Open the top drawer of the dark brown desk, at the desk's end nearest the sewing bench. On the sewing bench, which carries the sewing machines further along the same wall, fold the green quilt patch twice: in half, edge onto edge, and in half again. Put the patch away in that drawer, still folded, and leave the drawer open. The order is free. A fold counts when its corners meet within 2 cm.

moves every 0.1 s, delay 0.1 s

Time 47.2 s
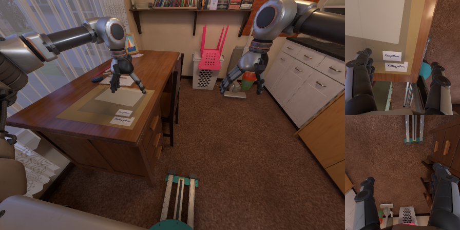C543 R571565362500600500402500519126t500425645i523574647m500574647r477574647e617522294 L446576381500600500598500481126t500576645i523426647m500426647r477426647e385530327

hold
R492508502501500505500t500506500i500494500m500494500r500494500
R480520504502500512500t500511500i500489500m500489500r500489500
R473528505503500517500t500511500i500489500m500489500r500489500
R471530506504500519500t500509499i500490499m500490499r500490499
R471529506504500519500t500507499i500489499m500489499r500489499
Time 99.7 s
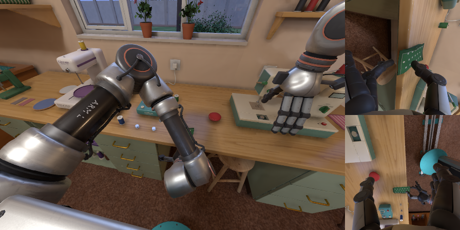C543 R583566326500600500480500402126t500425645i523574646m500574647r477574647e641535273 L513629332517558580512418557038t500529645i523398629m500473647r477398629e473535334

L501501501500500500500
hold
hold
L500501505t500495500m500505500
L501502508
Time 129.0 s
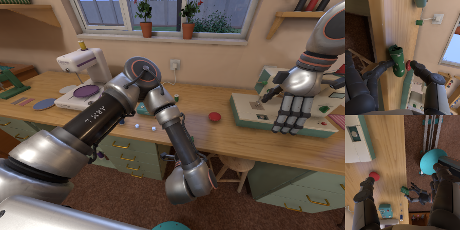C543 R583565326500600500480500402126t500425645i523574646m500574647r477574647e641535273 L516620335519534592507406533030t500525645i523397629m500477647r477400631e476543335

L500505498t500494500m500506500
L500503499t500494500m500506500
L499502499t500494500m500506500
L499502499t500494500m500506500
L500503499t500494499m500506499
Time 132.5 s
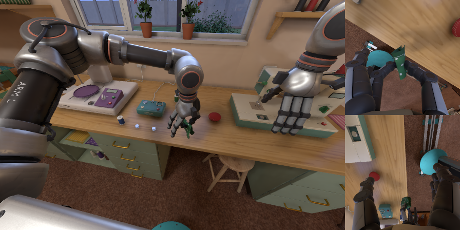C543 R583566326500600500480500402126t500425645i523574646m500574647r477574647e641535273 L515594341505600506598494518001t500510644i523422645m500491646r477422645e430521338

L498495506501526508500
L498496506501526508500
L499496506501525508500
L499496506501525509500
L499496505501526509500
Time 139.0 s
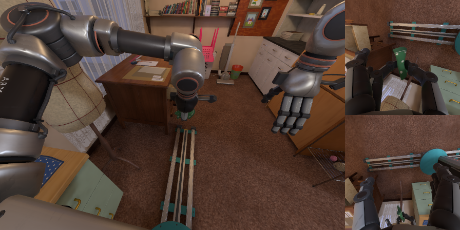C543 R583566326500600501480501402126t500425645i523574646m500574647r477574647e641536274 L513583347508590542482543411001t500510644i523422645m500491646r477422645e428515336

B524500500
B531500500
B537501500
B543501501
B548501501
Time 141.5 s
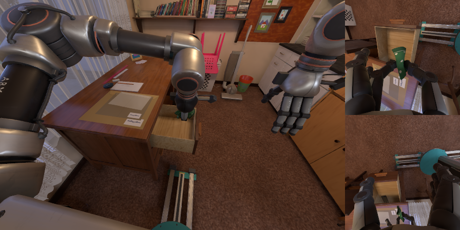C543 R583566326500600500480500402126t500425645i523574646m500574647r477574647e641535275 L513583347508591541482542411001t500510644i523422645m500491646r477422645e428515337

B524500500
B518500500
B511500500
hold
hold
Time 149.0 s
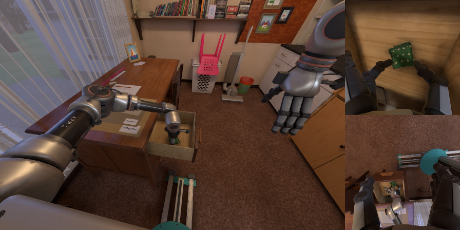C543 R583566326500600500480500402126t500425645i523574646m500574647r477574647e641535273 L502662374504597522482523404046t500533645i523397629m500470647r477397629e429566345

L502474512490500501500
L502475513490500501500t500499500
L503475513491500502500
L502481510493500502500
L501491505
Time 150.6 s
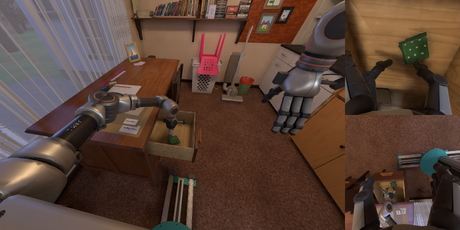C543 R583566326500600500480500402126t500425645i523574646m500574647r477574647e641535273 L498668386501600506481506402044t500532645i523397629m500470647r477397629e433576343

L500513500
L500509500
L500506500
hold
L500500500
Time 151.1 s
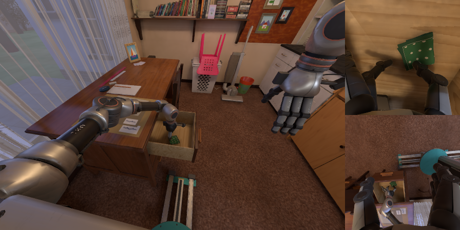C543 R583566326500600500480500402126t500425645i523574646m500574647r477574647e641535273 L498673386501600506481506402044t500532645i523397629m500470647r477397629e434579343

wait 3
L500501500
L500502500
hold
hold
L500501500
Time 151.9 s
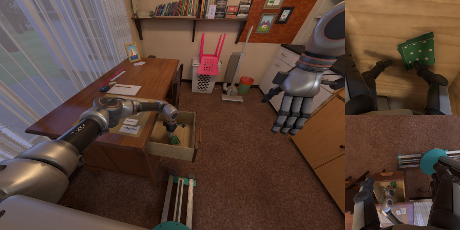C543 R583566326500600500480500402126t500425645i523574646m500574647r477574647e641535273 L498674386501600506481506402044t500532645i523397629m500470647r477397629e434579342

hold
hold
hold
L500493500
L500486501
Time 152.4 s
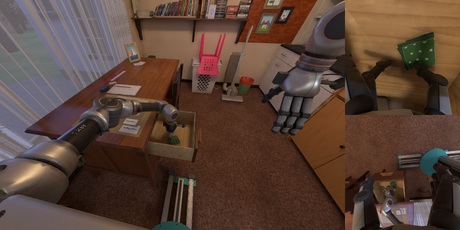C543 R583566326500600500480500402126t500425645i523574646m500574647r477574647e641535273 L498673386501600506481507402044t500532645i523397629m500470647r477397629e434578343

L500483501
L500484500
L500490500
L500497500500499500500
hold
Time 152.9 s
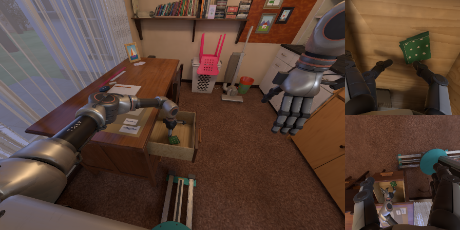C543 R583566326500600500480500402126t500425645i523574646m500574647r477574647e641535273 L498666387501600507482507402044t500532645i523397629m500470647r477397629e432574343

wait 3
L500500499
hold
hold
L505500495500493497500t500503500m500497500
L510501489500486494500t500508500m500491500
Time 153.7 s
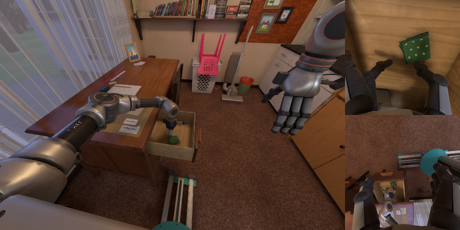C543 R583566326500600500480500402126t500425645i523574646m500574647r477574647e641535273 L499666385503600507486507401045t500532645i523397629m500470647r477397629e431574343

L512501487500483493500t500510500m500489500
L513500487499483493500
L512501488499483493500
L511502489499483494500t500503500
L509504491499486495500
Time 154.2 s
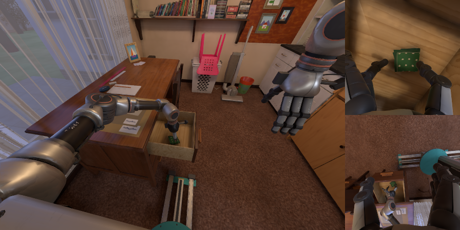C543 R583566326500600500480500402126t500425645i523574646m500574647r477574647e641535273 L505667379513599508520506402065t500542645i523397629m500459647r477397629e429575343

L507507493500491496500
L504510496500495498500
L502512498
L501512499
L500510500
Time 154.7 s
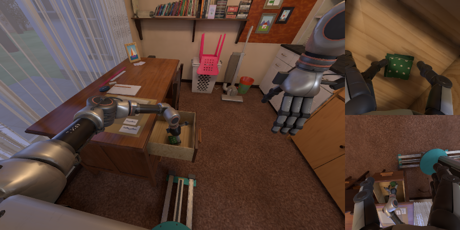C543 R583566326500600500480500402126t500425645i523574646m500574647r477574647e641535273 L507672376515598509529504404066t500542645i523397629m500459647r477397629e430579342

L499506500
hold
L500500500
hold
hold
L501501501499500499500
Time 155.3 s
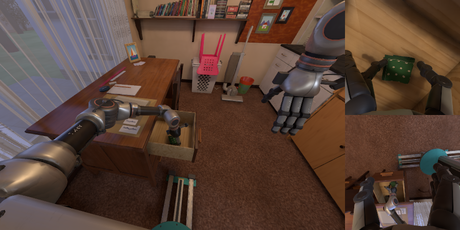C543 R583566326500600500480500402126t500425645i523574646m500574647r477574647e641535273 L507674377515598509529504404066t500542645i523397629m500459647r477397629e430580342

L501502501498500499500
L500502501
hold
hold
L500501500
hold
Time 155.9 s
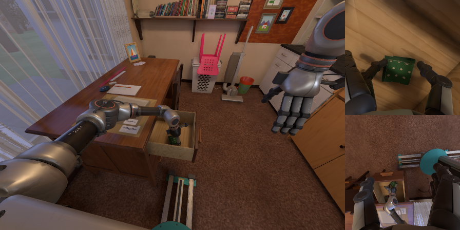C543 R583566326500600500480500402126t500425645i523574646m500574647r477574647e641535273 L508675377516598508529503404066t500542645i523397629m500459647r477397629e430581342

hold
hold
L500501500
hold
L500501500
L500501500
L500502500
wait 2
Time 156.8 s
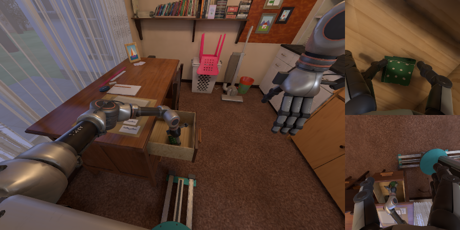C543 R583566326500600500480500402126t500425645i523574646m500574647r477574647e641535273 L508675377516598508529503404066t500542645i523397629m500459646r477397629e430581342

hold
L500502500
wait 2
L500502500498500500500
L500502500494500499500
L499501500494500498500
hold
L499503500498500500500m500501501
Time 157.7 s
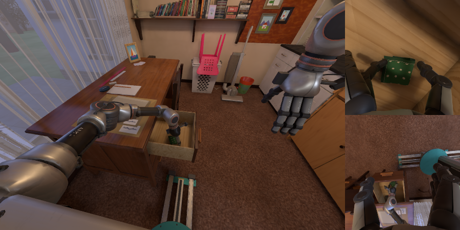C543 R583566326500600500480500402126t500425645i523574646m500574647r477574647e641535273 L508675377518598502529497404066t500542645i523397629m500459646r477397629e430583341

hold
hold
L500502499
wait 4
Lt500495500m500505500
L501502498
Lt500495500
L502502497t500495500m500505500
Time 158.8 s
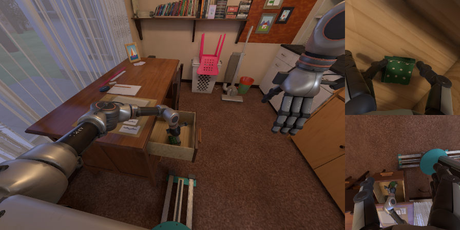C543 R583566326500600500480500402126t500425645i523574646m500574647r477574647e641535273 L508675377517598501529496404061t500539645i523397629m500461646r477397629e431583341

L502502497m500505500
L502502497t500498500m500504500
Lt500494499i500503503m500510499r500502502
Lt500489498i500506505m500516497r500506505
Lt500488498i500506505m500517497r500508506
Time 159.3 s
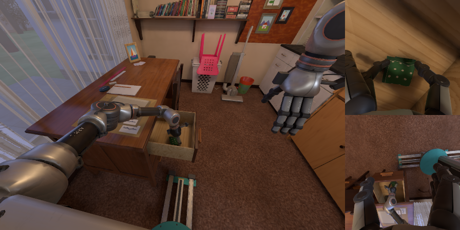C543 R583566326500600500480500402126t500425645i523574646m500574647r477574647e641535273 L509675376517598501529496404044t500532644i523400631m500471645r477399631e431583341

Li500506505m500510499r500507506
L500500500t500494500i500506505r500506505
Li500506505m500500501r500507505
Lt500498501i500503502r500503502
Li500499499m500499502r500498498
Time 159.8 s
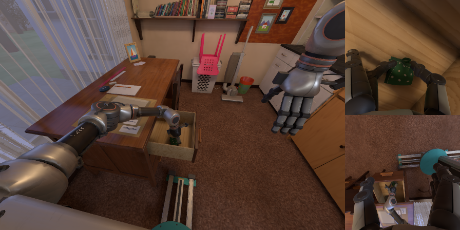C543 R583566326500600500480500402126t500425645i523574646m500574647r477574647e641535273 L509675376517598501529496404027t500524644i523408638m500479644r477410639e431583341

Lt500501500i500497497m500497501r500495496
L501500499t500507501i500494495m500492502r500493495
L501501498t500513501i500492493m500485502r500491493
L501501497t500515500i500492493m500484501r500492494
L501501496t500511500m500485501
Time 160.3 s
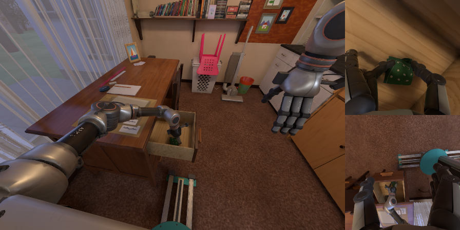C543 R583566326500600500480500402126t500425645i523574646m500574647r477574647e641535273 L509675375517598501529496404041t500531645i523402632m500473646r477400632e431583341

L501502496i500497498m500487501
L501501496m500489500
L501501496m500491500
L501502497m500493500
L501502497
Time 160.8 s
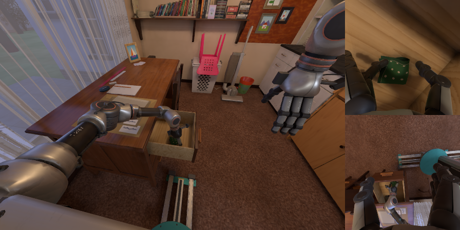C543 R583566326500600500480500402126t500425645i523574646m500574647r477574647e641535273 L510675373517598501529496404063t500539645i523397629m500459646r477398629e431582341

L501501497m500497501
L500501497m500499501
Lm500501501
Lm500503501
Lm500505501
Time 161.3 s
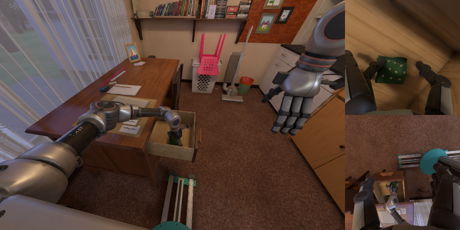C543 R583566326500600500480500402126t500425645i523574646m500574647r477574647e641535273 L510674372517598502529496404064t500539645i523397629m500458647r477397629e430582342

Lm500506501
Lm500506500
Lm500506500
Lm500506500
Lm500506500
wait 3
L501499499
L501497500
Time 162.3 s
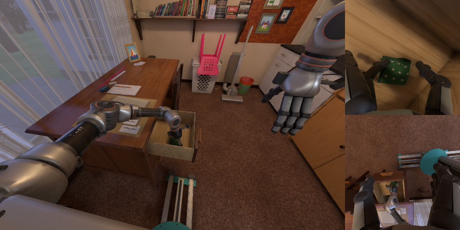C543 R583566326500600500480500402126t500425645i523574646m500574647r477574647e641535273 L510674371517598501529496404057t500539645i523397629m500464647r477397629e430582342

L499495503m500501500
L498494505m500498500
L499496504m500497500
hold
hold
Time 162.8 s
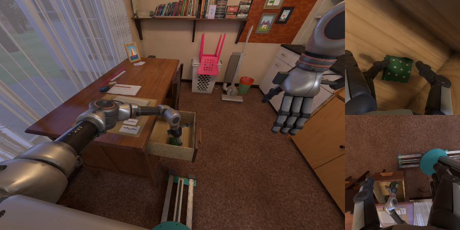C543 R583566326500600500480500402126t500425645i523574646m500574647r477574647e641535273 L509672373517598501529496404059t500539645i523397629m500463647r477397629e430581342

hold
L499500500501504500500t500503500m500497500
L497501501502508500500t500504500m500496500
L497502501502507500500
L498503501501505500500
L499504500501502500500
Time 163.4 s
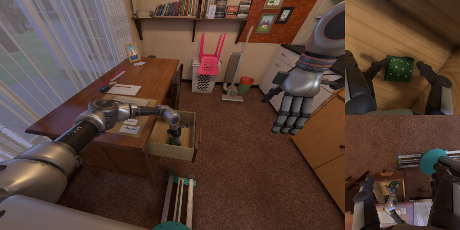C543 R583566326500600500480500402126t500425645i523574646m500574647r477574647e641535273 L509673373518598501520498402066t500542645i523397629m500459647r477397629e429581342

L500504500
hold
hold
hold
L499501500
L499502499
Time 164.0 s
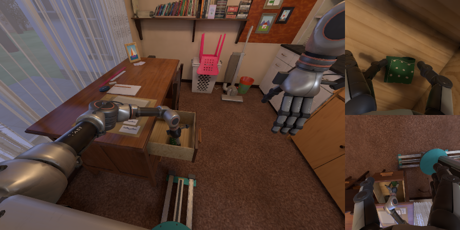C543 R583566326500600500480500402126t500425645i523574646m500574647r477574647e641535273 L508674373518598502519499402067t500543645i523397629m500459647r477397629e429582341

L499503499
hold
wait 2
L500501500
L500502500
hold
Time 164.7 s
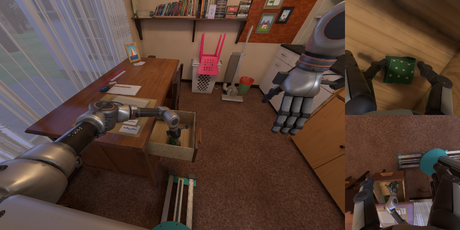C543 R583566326500600500480500402126t500425645i523574646m500574647r477574647e641535273 L508675373518598502519499402067t500543645i523397629m500459647r477397629e429583341

L500501500
hold
hold
Lt500491500
hold
Lt500491500
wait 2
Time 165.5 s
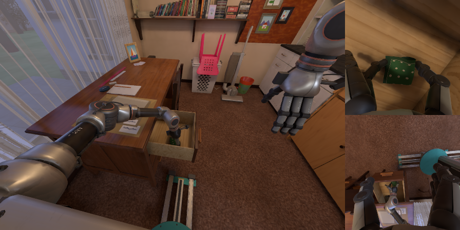C543 R583566326500600500480500402126t500425645i523574646m500574647r477574647e641535273 L508675373518598502519499402058t500535645i523397629m500459646r477397629e429583341

hold
hold
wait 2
L500495500
L500489499
L500485499
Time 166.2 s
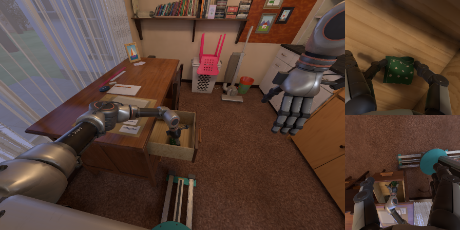C543 R583566326500600500480500402126t500425645i523574646m500574647r477574647e641535273 L508674373518598502519499402057t500533645i523397629m500459647r477397629e428581342

L500484500
L500490500
hold
hold
hold
L500500502t500496500m500504500
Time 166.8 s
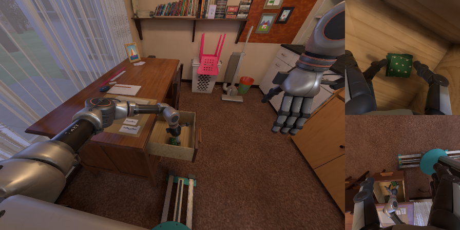C543 R583566326500600500480500402126t500425645i523574646m500574647r477574647e641535273 L508669373518598502519499402057t500533645i523397629m500459647r477397629e427579342

L500500504499500501500t500490500m500510500
L500500504499500502500t500489500m500512500
L499499504499500502500t500495500m500512500
L499499505t500496500m500512500
L500500505499500501500t500497499m500503499
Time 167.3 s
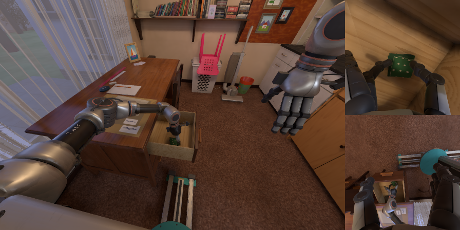C543 R583566326500600500480500402126t500425645i523574646m500574647r477574647e641535273 L508669375515599501519497402036t500525645i523397629m500471647r477397629e429579342

L500500504499500502500t500492498i500502502m500507498r500503503
L500500504499500502500t500499500i500500499m500504500r500500499
L500499505t500499500i500501500m500504500r500501500
L499499505499500501500t500495499i500502501m500509498r500502502
L499500504499500502500t500501500i500497498m500499500r500497498
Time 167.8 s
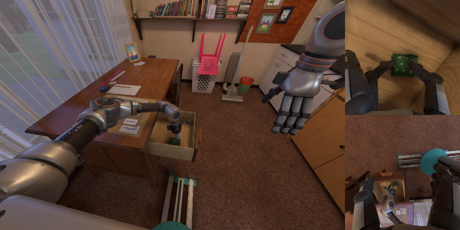C543 R583566326500600500480500402126t500425645i523574646m500574647r477574647e641535273 L508668377513599499520496402024t500521644i523401632m500479646r477401632e432579342

L500500504t500502501i500498498m500499501r500497497
Lr500496496
Li500496496
Li500493494r500497498
hold
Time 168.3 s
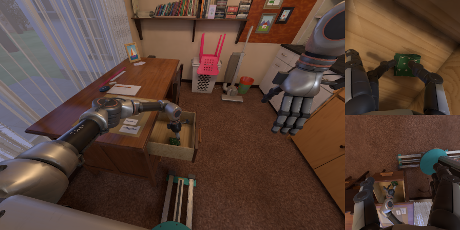C543 R583566326500600500480500402126t500425645i523574646m500574647r477574647e641535273 L507668379511599498520496402025t500522645i523400632m500479647r477400632e434579342

L500501500i500496496r500496496
L500505500r500498498
L500510500
L500512500500500501500i500499499
L500511500
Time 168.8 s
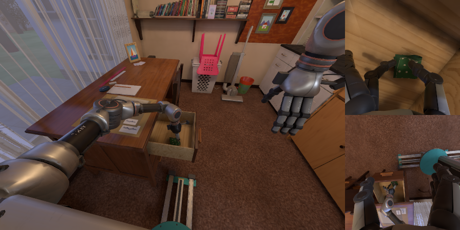C543 R583566326500600500480500402126t500425645i523574646m500574647r477574647e641535273 L508672379511599498519496402025t500522645i523398629m500479647r477398629e435581342

L500509501
L500507501
hold
hold
hold
hold
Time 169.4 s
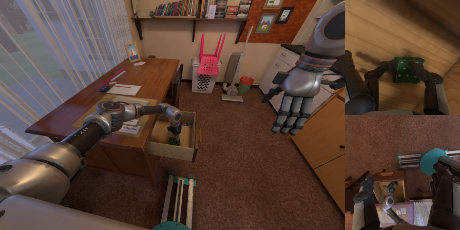C543 R583566326500600500480500402126t500425645i523574646m500574647r477574647e641535273 L507675379511599498520496402025t500522645i523397629m500479647r477398629e436583341

L500501500
L500502500
hold
L500502500
L500503500m500501500
hold
Lt500501499
hold
Lt500501500
hold
Lt500501500m500501500
Lt500497499i500502502m500506498r500502502
L500503500498500500500t500494498i500506505m500510497r500506505
Lt500495499
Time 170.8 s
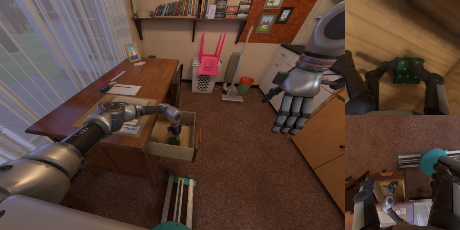C543 R583566326500600500480500402126t500425645i523574646m500574647r477574647e641535273 L507675379511599497520495402019t500521644i523399631m500484645r477399631e437584341

L500502500499500499500i500506505m500505499r500506505
Li500506505m500501500r500506505
Lt500499500i500507505m500498501r500507505
Lt500500501m500497502r500503502
Li500502501m500497502r500499499
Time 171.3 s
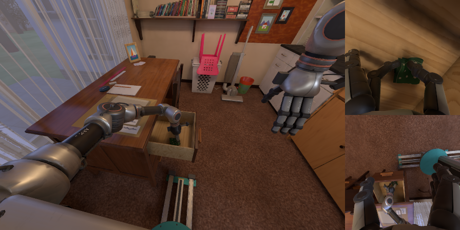C543 R583566326500600500480500402126t500425645i523574646m500574647r477574647e641535273 L508675379511599496520494402015t500519644i523409638m500487645r477409638e436584341

Lt500501501i500498499m500497501r500498498
Lt500497500i500496497m500503499r500498498
Lt500494499i500501500m500509497r500502501
L500503501t500491497i500504503m500513495r500506504
Lt500491497i500507504r500507504
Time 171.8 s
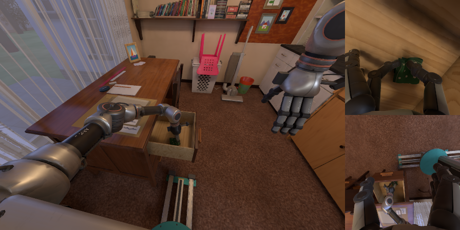C543 R583566326500600500480500402126t500425645i523574646m500574647r477574647e641535274 L508675379512599496520493402006t500515643i523409638m500492643r477410638e437584341

Lt500492498i500507504m500509497r500507504
Li500507504r500507504
Li500507504m500508497r500506503
L499503500t500494498i500507503r500506503
Lt500494499m500507498r500506503
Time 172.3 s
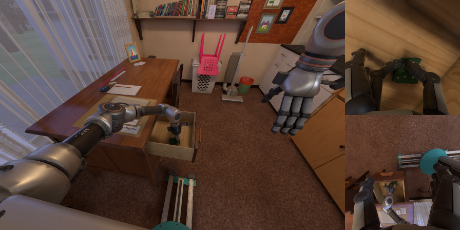C543 R583566326500600500480500402126t500425645i523574646m500574647r477574647e641535274 L508675379512599496520494402003t500513643i523419644m500493643r477417642e436584341

Lt500496499i500503501m500505498
Lm500504499
Lt500497500m500502500
Lt500499500i500497499m500501500r500501501
Li500494497m500499501r500498499
Lt500500501i500491496r500494497
Lt500497500i500490495m500503499r500492496
Lt500494498i500495498m500509496r500496498
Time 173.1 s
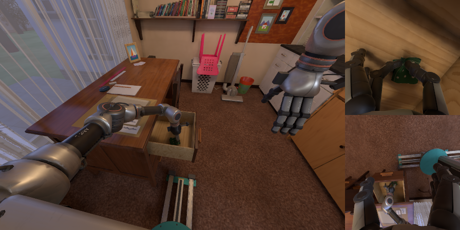C543 R583566326500600500480500402126t500425645i523574646m500574647r477574647e641535274 L508675379512599496520494402004t500513644i523412640m500491645r477411640e436584341

Lt500492497i500503501m500512494r500503501
Lt500492497i500504502m500512495r500504502
Li500504502r500505503
Li500506503r500507503
Lr500506503
hold
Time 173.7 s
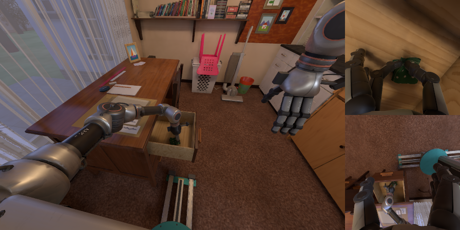C543 R583566326500600500480500402126t500425645i523574646m500574647r477574647e641535274 L508675379512599496520494402002t500512643i523418643m500493645r477417643e436584341

Li500503501r500505502
L500500500
hold
L500499499
L500496497t500492497
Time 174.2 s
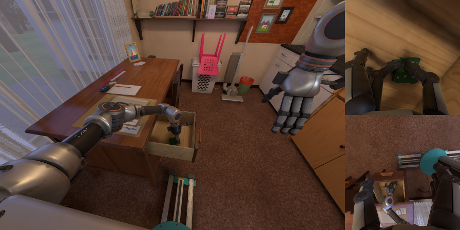C543 R583566326500600500480500402126t500425645i523574646m500574647r477574647e641535273 L508675378511599496519494402002t500512643i523422645m500493645r477421644e436584341

L500494496
L501493496r500501501
L501494496
Lm500512495
hold
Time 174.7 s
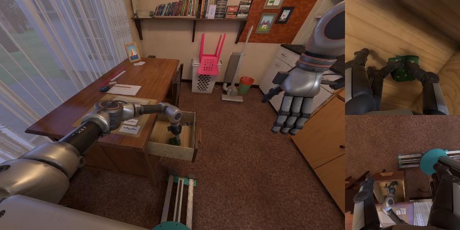C543 R583566326500600500480500402126t500425645i523574646m500574647r477574647e641535273 L508672377511599496520494402002t500512644i523422645m500493645r477423645e434582342

hold
L501497497
L502493494501500501500t500491497
L502492494
L502492493501500500500
L502493493501500500500
